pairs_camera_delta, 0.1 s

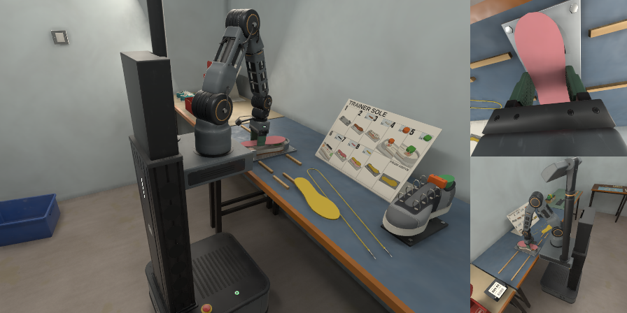R 106 -75 1298, -6 90 43, -40 -42 82, 55. Base. Camera 599, 1 -89 -45

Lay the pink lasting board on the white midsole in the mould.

position x=+0 y=+4 z=+2 rotation rx=+0.1 ry=+0.0 rz=-0.1 grip=-10 | base forward=+0 left=+0 turn_left=+0.0
